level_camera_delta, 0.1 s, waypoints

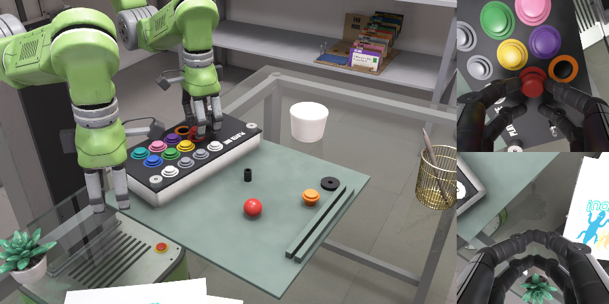R -192 438 530, -3 100 0, 24 1 -97, 0, tips 18 -4 146, 18 5 146, -18 5 146, -18 -4 146. L -67 478 827, 0 100 0, -41 0 91, 25, tips 18 20 147, 18 -21 146, -18 -15 145, -18 14 145. Base. Camera 551, -1 55 84, 100 2 0

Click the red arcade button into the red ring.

R500500499500502500500t500509496i500486494m500488495r500512495 L500501499500501500486t500496499i500505499m500499501r500501501 B500500500
